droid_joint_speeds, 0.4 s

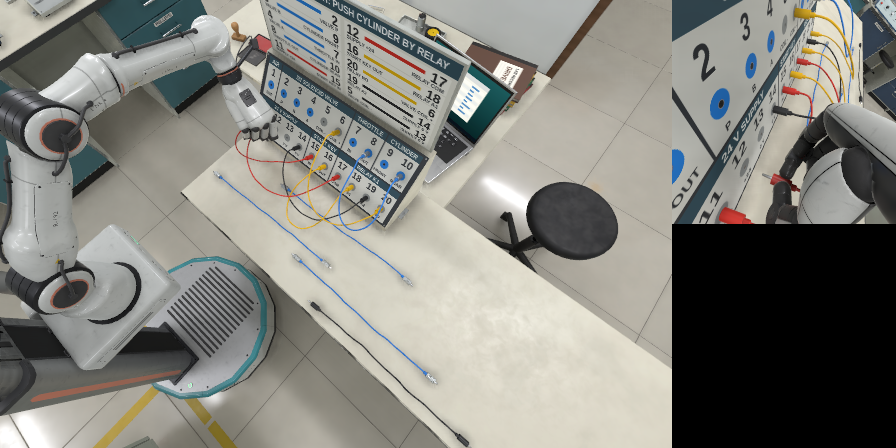R joints -10 41 70 -56 100 80, 693 25 89, -9 17 -98, -12 -98 -16, 0, tips 25 52 155, 26 79 157, 9 64 89, -14 61 80, -31 60 72. Torso joints 474. Base. Camera 399 -587 892, 24 26 -93, 65 -76 -5

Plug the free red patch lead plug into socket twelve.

[-0.01, 0.06, -0.07, -0.02, 0.03, 0.02, 1.00, -0.001, -0.005, 0.005, -0.003, 0.004, 0.003, 0.000, 0.000, 0.000, 0.000, 0.000, 0.000, 0.000, 0.000, 0.000, 0.000, 0.000, 0.000, 0.000]
